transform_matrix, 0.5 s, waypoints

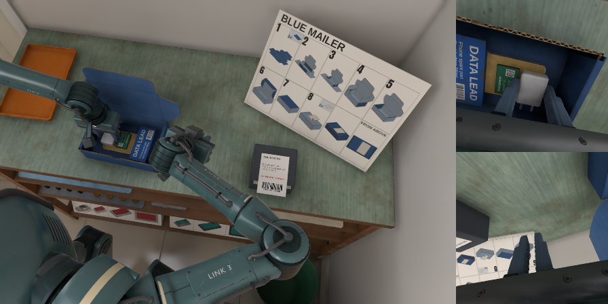R 492 -147 129, 64 -3 -77, 4 100 -1, 10. L 415 130 33, 0 0 -100, -24 97 0, 39. Base. Camera 146 -380 984, 36 17 -92, 44 -90 1
right matrix: -0.766 0.036 0.642 0.492 0.020 0.999 -0.032 -0.147 -0.643 -0.011 -0.766 0.129; gripper: 0.010
left matrix: -0.972 -0.237 0.003 0.415 -0.237 0.972 -0.002 0.130 -0.002 -0.003 -1.000 0.033; gripper: 0.039
base: 0.000 0.000 0.000

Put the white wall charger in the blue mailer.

right matrix: -0.714 -0.175 0.678 0.504 -0.100 0.984 0.150 -0.145 -0.693 0.039 -0.720 0.131; gripper: 0.012
left matrix: -0.972 -0.237 0.003 0.415 -0.237 0.972 -0.002 0.130 -0.003 -0.003 -1.000 0.033; gripper: 0.054
